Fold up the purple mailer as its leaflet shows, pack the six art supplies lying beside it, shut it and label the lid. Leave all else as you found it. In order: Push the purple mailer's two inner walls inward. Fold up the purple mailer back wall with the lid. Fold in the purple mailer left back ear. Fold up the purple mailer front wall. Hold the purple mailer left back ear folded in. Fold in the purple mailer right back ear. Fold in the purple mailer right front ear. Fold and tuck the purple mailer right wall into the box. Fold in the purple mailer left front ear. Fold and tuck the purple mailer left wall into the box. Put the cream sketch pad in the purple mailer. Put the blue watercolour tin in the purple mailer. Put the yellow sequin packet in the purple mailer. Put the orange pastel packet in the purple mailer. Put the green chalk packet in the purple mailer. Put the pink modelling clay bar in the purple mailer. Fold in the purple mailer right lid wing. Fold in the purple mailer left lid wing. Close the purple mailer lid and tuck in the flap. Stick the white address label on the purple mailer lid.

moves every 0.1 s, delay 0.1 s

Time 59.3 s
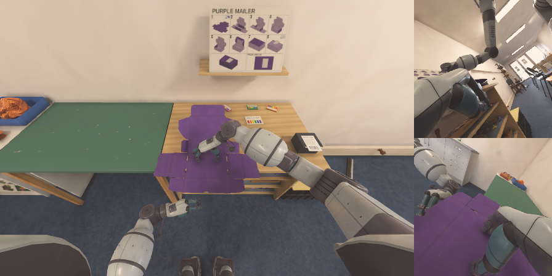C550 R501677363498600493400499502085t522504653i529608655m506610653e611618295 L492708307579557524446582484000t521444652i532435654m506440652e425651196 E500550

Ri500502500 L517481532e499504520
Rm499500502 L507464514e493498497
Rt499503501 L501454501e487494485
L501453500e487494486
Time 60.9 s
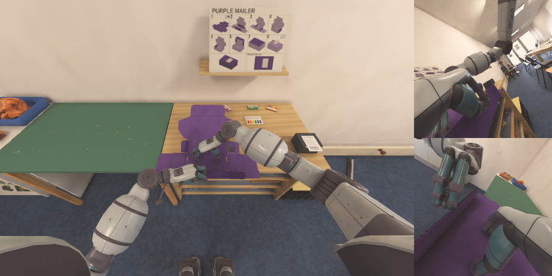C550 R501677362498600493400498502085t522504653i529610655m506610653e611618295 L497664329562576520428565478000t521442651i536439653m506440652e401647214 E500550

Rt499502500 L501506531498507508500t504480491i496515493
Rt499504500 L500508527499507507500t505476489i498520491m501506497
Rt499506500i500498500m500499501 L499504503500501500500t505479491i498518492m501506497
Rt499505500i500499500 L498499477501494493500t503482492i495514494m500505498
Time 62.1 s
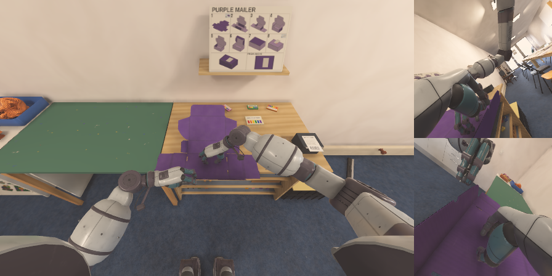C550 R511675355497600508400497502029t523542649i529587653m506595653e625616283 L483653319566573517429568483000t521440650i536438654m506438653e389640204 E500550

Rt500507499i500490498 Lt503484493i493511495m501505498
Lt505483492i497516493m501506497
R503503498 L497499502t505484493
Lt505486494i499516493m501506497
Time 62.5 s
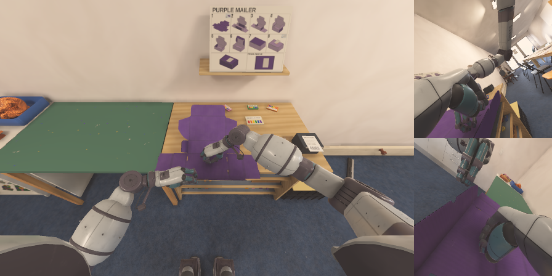C550 R509675357498600505400497502001t524555646i529572650m506581652e622616285 L486655319566572519430569482000t519439650i530435655m505437653e392641203 E500550

Rt498476507i500513504m500504503
Rt498474507i500516505m500508503
Rt498472505i500518503m500510502
Rt499485502
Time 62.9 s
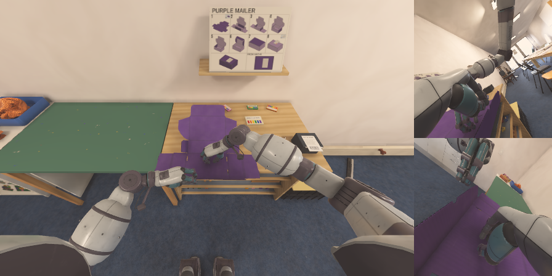C550 R509675357497600505400497502025t522538652i529582654m506585654e622617286 L486655319566572519430569482000t519439650i532436654m505438653e392641204 E500550

R501503497m500504500 L493499503500501501500
R503505494502500500500 L479492510499503504500
R506508492503500500500 L466487517498504506500
R507510491504500500500 L460485519497505507500
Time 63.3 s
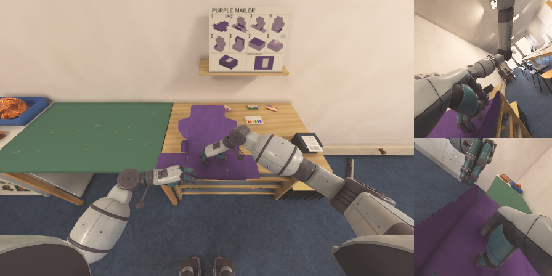C550 R509676356497600507400497502048t521523654i529592654m506592654e623617283 L480653322564575517427567483000t519439650i532436654m505438653e386639209 E500550

R508511492504499500500 L459486518498505507500
R508513490504499500500t501499500 L460486517498505507500
R508514491t503497500 L469490514498504506500
R506513493501500501500t506495501 L483494509
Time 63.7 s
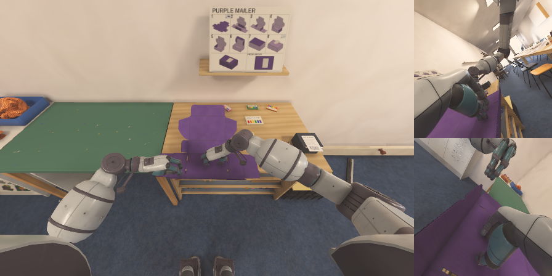C550 R512677354498599513400498501044t517528652i529592654m506592654e626617281 L466648328559580511421560486000t519439650i532436654m505438653e377633218 E500550

R504513495t507493501i502499501
Rt509492502i502498501
Rt510491502
Rt511490502i503497500
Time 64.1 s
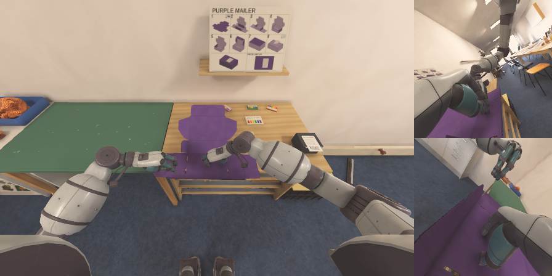C550 R512677353496599515400496501044t516529652i528594654m506592654e628616279 L461647329557582509419558487000t519439650i532436654m505438653e374631221 E500550

Rt512489502
Rt512489502
Rt513489502 L501498501
Rt513489502
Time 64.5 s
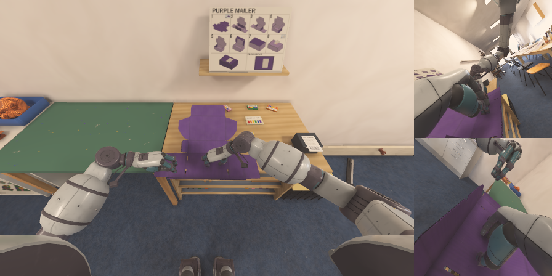C550 R512677353497599515400496501045t518527652i530593654m506592654e628616279 L461647329557582509419558487000t519439650i532436654m505438653e374631221 E500550

Rt513489502i501497500
Rt513489502
Rt513489502
R504514497t513489502i500498501
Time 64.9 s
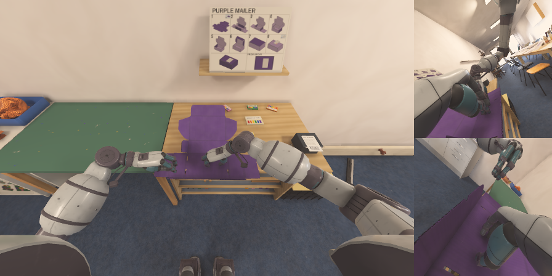C550 R512676353497599515400497501047t520525653i531592655m506592654e628616279 L462646329557582509419558487000t519439650i532436654m505438653e374631221 E500550

hold
Ri499499500
Rt512490501
hold
hold
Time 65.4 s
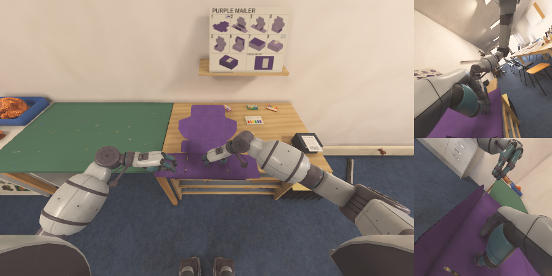C550 R512676353498599515400498500047t522524654i530591655m506592654e628616280 L462646329557582509419558487000t519439650i532436654m505438653e374631221 E500550

hold
hold
Ri499500500
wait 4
Ri500501500
Rt511489500
hold
hold
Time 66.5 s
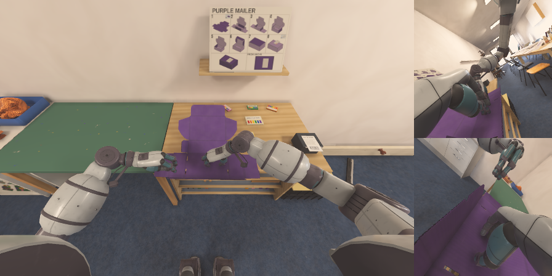C550 R512676353498599515400498500048t522524653i529591655m506592654e628616280 L462646329557582509419558487000t519439650i532436654m505438653e374631221 E500550

hold
Rt510491501
hold
Rt509492502i501501500
hold
Rt508492502
Rt508492501
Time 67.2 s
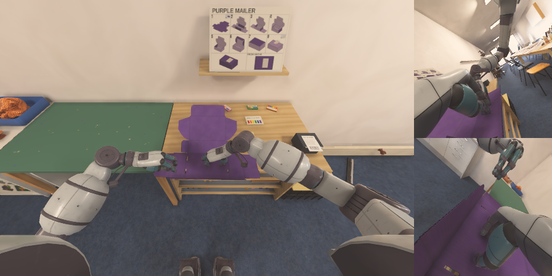C550 R513676353498599514400498500049t523523653i530592655m506592654e628616280 L462646329557582509419558487000t519439650i532436654m505438653e374631221 E500550

Rt507492501
hold
hold
Rt506492501
hold
Rt506493501
Rt505493501
hold
hold
Rt505493501
Rt504493501
Ri499500500
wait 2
Rt504494501
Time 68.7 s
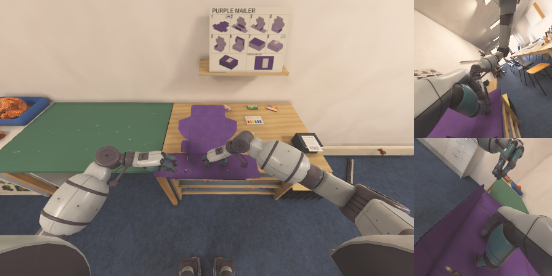C550 R513676353499599514400499501049t522523653i529592654m506592654e628616280 L462646329557582509419558487000t519439650i532436654m505438653e374631221 E500550

Ri501500501
hold
hold
Ri501500500
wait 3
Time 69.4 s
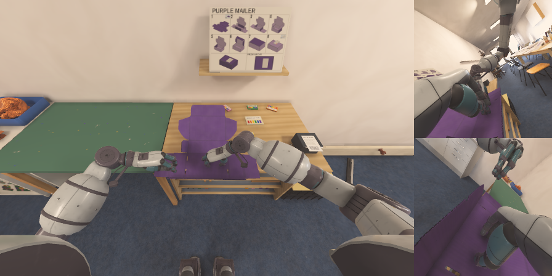C550 R513676353498599514400498501049t522523653i530592655m506592654e628616280 L462646330557582509419558487000t519439650i532436654m505438653e374631221 E500550

Rt503494501
Rt503495501
hold
hold
hold
hold
hold
hold
Rt503496501
Ri501499500
Rt502496501
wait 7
Ri500499499
Rt502496500
hold
Ri500499500
Rt503497501
hold
Ri500500501
hold
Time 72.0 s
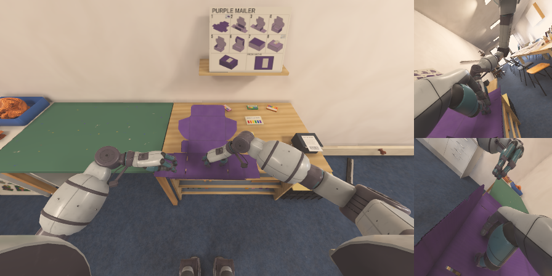C550 R513677353498599514400498501048t521524653i530592654m506592654e628616280 L462646330557582510419558487000t519439650i532436654m505438653e374631221 E500550

hold
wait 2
Rt504498502
Ri500501501
hold
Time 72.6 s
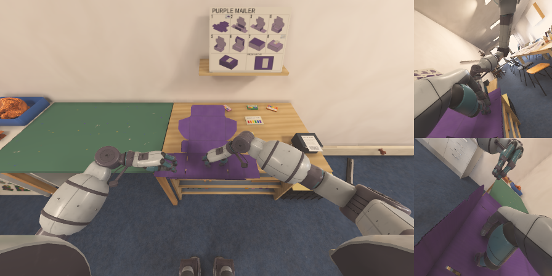C550 R513676353498599514400498501047t521524653i530592655m506592654e628616280 L461646330557582509419558487000t519439650i532436654m505438653e374631221 E500550

Rt504497501
hold
Ri500502500 L500499506499501502500t504487494i497514494m501505497
Rt504497500 L500493524499502507500t503498498i498505497m500497499
L499485544499503512500t502518502i499489500m500487501
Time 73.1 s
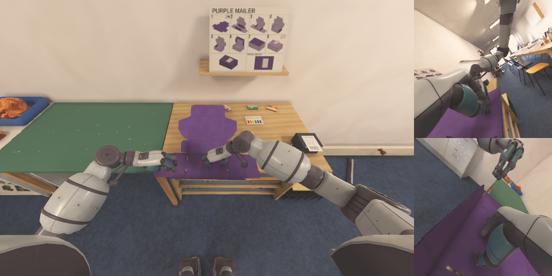C550 R513676353498599514400498501047t521524654i530591655m506592654e628616280 L461645333554584508417555488000t519439650i531435655m505437653e373630226 E500550

Ri500502500 L499481557498504514500t503524504i500483501m500481502
L498482558498504515500t503525505i500485501m500484502
Rt504497501 L498482557498503515500t501520502i499486500m501487500
Ri500502500 L498483554498503514500m501493500
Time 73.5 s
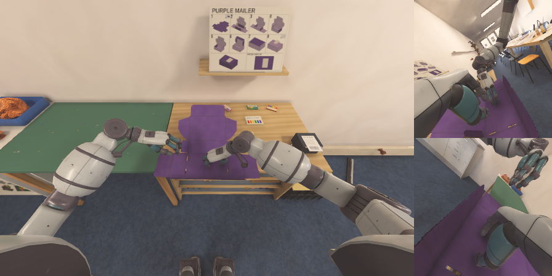C550 R513676353498599514400498501047t521524653i530592655m506592654e628616279 L460639351539592504408539491021t522462653i531420655m505420654e371626249 E500550

L500492548494505511500
L501504541490507507500
Ri500502500 L503514534486508503500
Rt504496501 L503519529484509500500
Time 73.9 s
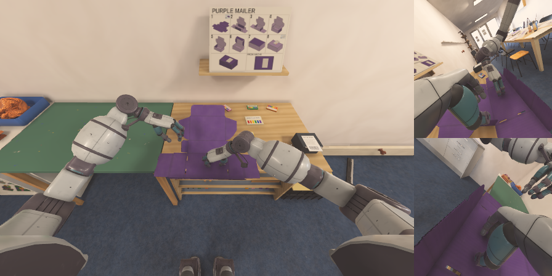C550 R513676353498599514400498501047t521524653i530592654m506592654e628616280 L459637369527596492404526496035t522470653i530414654m506414655e376619275 E500550

L504522525483509499500
L504523524483509499500
Ri500502501 L505525522483509499500
L505526519484509500500
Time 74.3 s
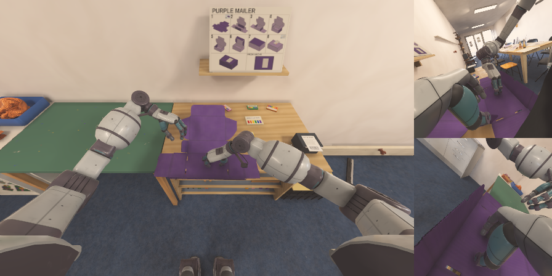C550 R513676353499599514400499501047t521524653i530592654m506592654e628616280 L461645377526590466404528502036t521470653i530414654m506414655e389617293 E500550

L506528511488507500500
L507529504492505501500
L507531494
L507529488
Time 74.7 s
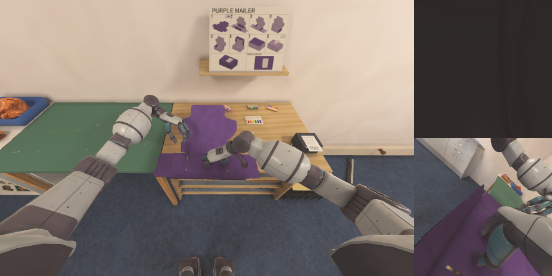C550 R513676353498599514400498501047t521524653i530592655m506592654e628616279 L463656380523583450405529506036t521470653i530414654m506414655e402614305 E500550

L507529484
L506527485
L504519491
hold
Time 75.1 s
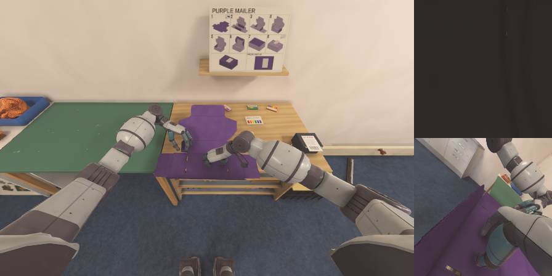C550 R513676353498599514400498501047t521524653i530592655m506592654e628616280 L465667374522584450404529506036t521470653i530414654m506414655e403619301 E500550

hold
L500501501t500499500i500501500m500502500
Lt500496500i500504500m500505500
hold
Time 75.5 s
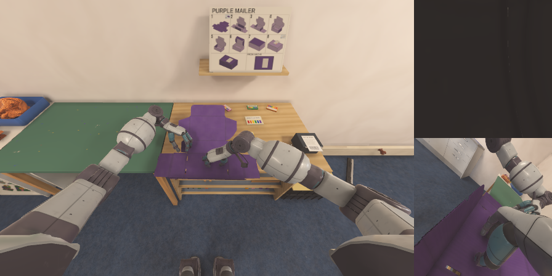C550 R513676353498599514400498501047t521524653i530592655m506592654e628616280 L465667373522584450404529506035t522470653i530414654m506415655e403620300 E500550

Rt504495501i501503501 Lt500496500i500504500m500505500
Lt500497500i500504500m500505500
Lt500497500i500504500m500505500
Lt500497500i500504500m500505500
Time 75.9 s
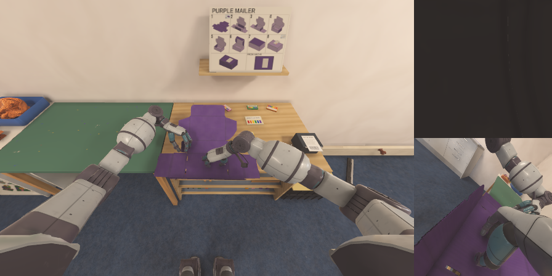C550 R513676353498599514400498501047t521524653i530592655m506592654e628616280 L465667373522584450404529506024t522465653i530419654m506421655e403620300 E500550

Ri500504500 Lt500497500i500504500m500505500
Lt500497500i500504500m500505500
Lt499497500i500504500m500505500
Lt499496500i500504500m500505500
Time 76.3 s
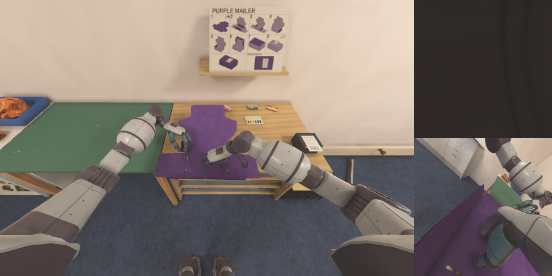C550 R513676353498599514400498501047t521524653i530592655m506592654e628616280 L465667373522584450404529506015t522462653i530424654m506428655e403620300 E500550

Li500504500m500505500
Lt500496500i500504500m500506499
Rt503495501 Lt500496500i500505500
Lt500501500i500505500m500500499
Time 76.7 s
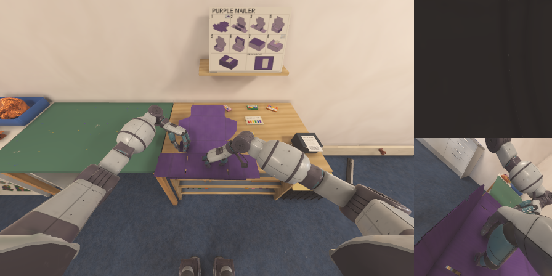C550 R513676353498599514400498501047t521524653i530592654m506592654e628616280 L466667373522584450404529506007t521458653i530429655m506433655e403620300 E500550

Li500505500
Lt500498500i500501500m500501500
Lt502485496i500506497m500506498
Ri500504501 L501502500501500500500t503473491i499513493m500510496
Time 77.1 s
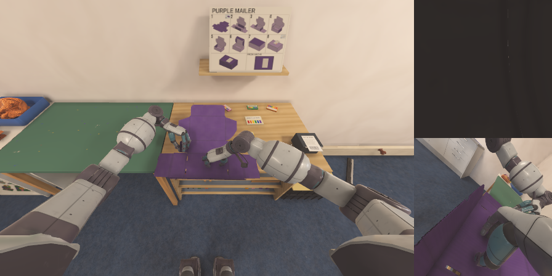C550 R513676353498599514400498501047t521524653i530592654m506592654e628616280 L466667373522584450404529506005t521458653i530434655m506432655e403620300 E500550

L503502496506498502500t504468486i499518491m501513493
L505502492512496505500t504471487m501514493
L506503488516495506500
L507504488517495505500t504472488
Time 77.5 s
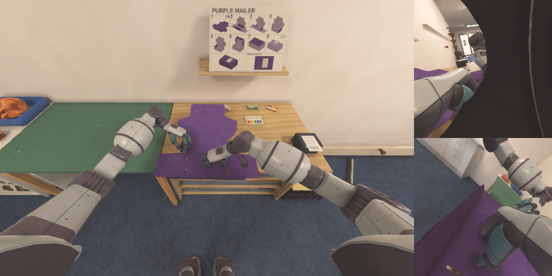C550 R513676353498599514400498501047t521524653i530592655m506592654e628616280 L467667372520590460403524506000t521452652i529436653m506433655e399622296 E500550

Ri500504500 L507505488517494505500
L507506489517494505500
L507508490518494504500
L507509491518493503500
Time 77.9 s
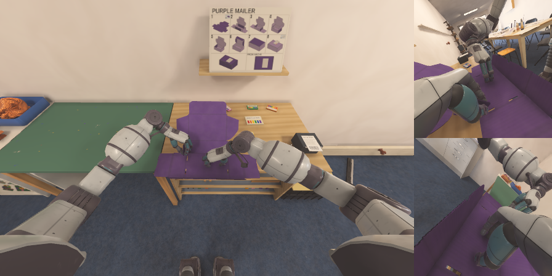C550 R513676353498599514400498501048t521524653i530593654m506592654e628616280 L469668368515598484401515504000t521452652i528436653m506434654e390625283 E500550

L507510492517493503500e482508467
L507511493517493503500
L508512494517493503500
L507512495518493502500t502472488i500518492
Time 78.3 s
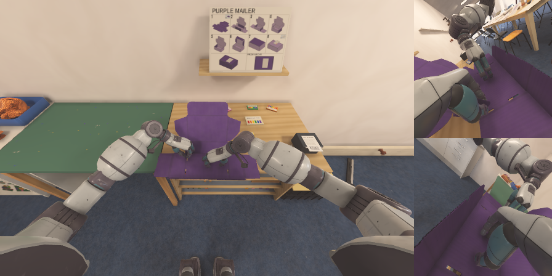C550 R513676352498599514400498501048t520524653i529593654m506592654e628616280 L472670364510599509401510497000t522452652i528436653m506435654e383628270 E500550

Ri501502501 L507512496518493501500
L507513496518492501500
L507514497517492501500t502473488i504520491
L506514498516492501500
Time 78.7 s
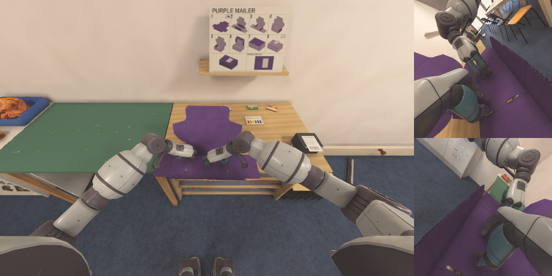C550 R513676353498599514400498501048t521524653i530593655m506592654e628616279 L475674362505594533401509489000t522452652i525435653m506436654e381632257 E500550

L504512501511495500500
Rt504494501 L501512503
L499511504
L498513504
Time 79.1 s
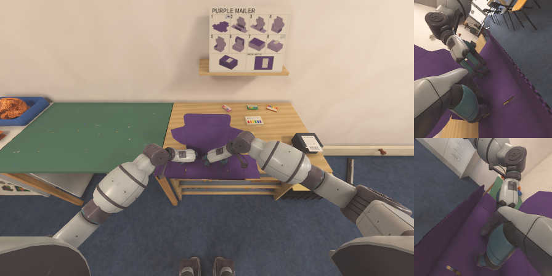C550 R513676353498599514400498501048t521524653i530593655m506592654e628616280 L476676362503589545402511485000t521452652i525434653m506436653e382635247 E500550

Ri501502500 Lt504472488i504518492m501509496
Ri501501500
hold
Rt505494501
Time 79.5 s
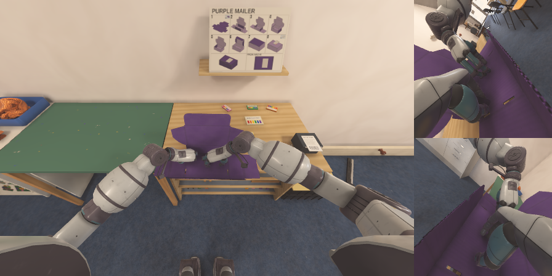C550 R513676353498599514400498501048t521524653i530593655m506592654e628616280 L476676363503589546402512485000t524451652i530434654m507436654e382635247 E500550

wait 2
Rt505495501 L499515502
R502507500
R502493500
R506479501499500503500t502501501i500496500m500496500
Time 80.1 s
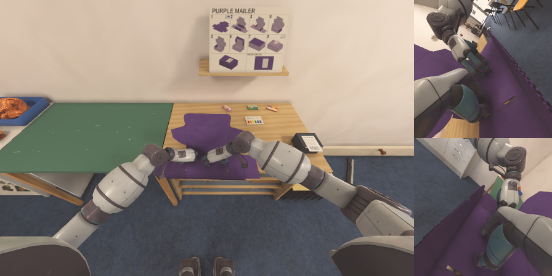C550 R513676352498599514400498501049t521523653i530593655m506592654e628616279 L476676362504589546402512485000t524452652i530434654m507436654e382635247 E500550

R514465504499500506500t499506500i499494500m500495500 L499515501499501502500
R529471503498500511500t497507499m500495500
R543488502497500516500t498507499i500494500m500495500 L499515501
R554503501496500520500t499505500i500494500m500495500
